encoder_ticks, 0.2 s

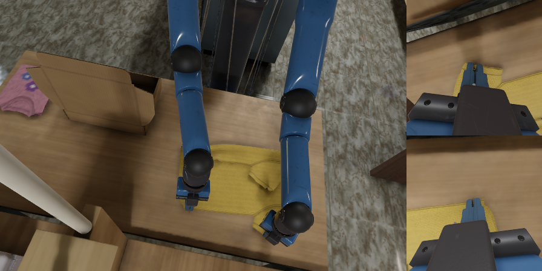R joints -26 50 40 -4 -76 10, 686 63 17, 24 3 -97, 28 -96 4, 3. L joints 10 49 41 0 -90 -29, 686 329 15, 0 1 -100, -32 -95 -1, 6. Torso joints 636. Base. Camera 929 99 901, -49 -8 -87, -32 94 10
1751,2614,2499,1997,1180,2163,3,2167,2608,2517,2045,1022,1716,6,636,0,0,2048

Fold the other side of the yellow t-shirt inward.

1750,2618,2481,1997,1192,2165,0,2169,2614,2497,2045,1035,1715,3,636,0,0,2048
